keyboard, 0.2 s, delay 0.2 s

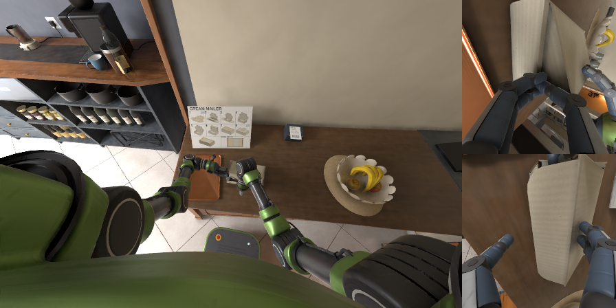R 70 868 320, 6 94 32, 17 -33 93, 102, tips 0 -50 145, 12 70 146, -12 69 146. L -26 895 390, 77 63 -13, 62 -78 -11, 0, tips 0 2 142, 12 3 144, -12 4 143. Base. Camera 970, 0 86 51, 100 0 0

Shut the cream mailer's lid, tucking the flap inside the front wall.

R> x4 middle 0 -1 1
